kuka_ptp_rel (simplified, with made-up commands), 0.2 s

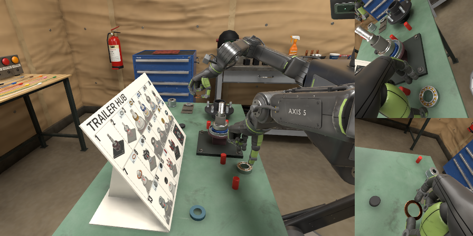R joints 112 48 -98 119 -111 94 -72, 480 -199 129, 9 12 -99, 80 -60 0, 19, tips 17 23 107, 17 69 108, 6 45 64, -10 42 58, -22 41 52. L joints -49 126 51 138 104 -34 -1, 313 103 64, 0 0 -100, -28 96 0, 53, tips 15 -13 125, 24 -81 125, 6 -81 126, -10 -40 66, -21 -39 60. Torso joints 321. Base. Camera 428 629 423, 16 -89 -43, -99 -17 -2

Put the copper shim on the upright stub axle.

R: PTP_REL {A1 2.80, A2 -5.74, A3 1.14, A4 1.14, A5 4.49, A6 3.30, A7 5.90}
R: GRIP(3.6)
L: PTP_REL {A1 -0.14, A2 0.05, A3 -0.16, A4 0.03, A5 -0.34, A6 0.19, A7 0.14}
L: GRIP(53.6)
SET_torso({t1 1.3})
